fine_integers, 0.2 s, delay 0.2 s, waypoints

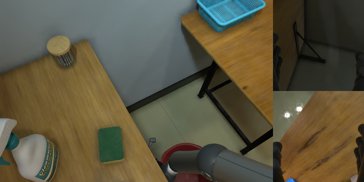R 558 42 1031, 0 0 -100, 0 100 0, 126, tips 0 -75 145, 23 74 147, 0 74 147, -23 74 147. L 244 810 529, 29 95 7, 15 3 -99, 126, tips 0 76 145, 23 -74 147, 0 -74 147, -23 -74 147. Camera -4 633 1496, 46 16 -88, 29 -96 -3
55816,4204,103116,17,-31393,43,12610,0,-7530,14509,2303,7362,14674,0,7362,14674,-2303,7362,14674,24423,80984,52859,-15065,1172,-3476,12610,0,7567,14490,2303,-7402,14656,0,-7403,14656,-2303,-7403,14656

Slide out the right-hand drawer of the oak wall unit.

55776,4219,103085,14,-31404,25,12610,0,-7528,14510,2303,7360,14675,0,7360,14675,-2303,7360,14675,23864,81538,54500,-15204,1044,-3519,12610,0,7573,14486,2303,-7409,14653,0,-7409,14653,-2303,-7409,14653
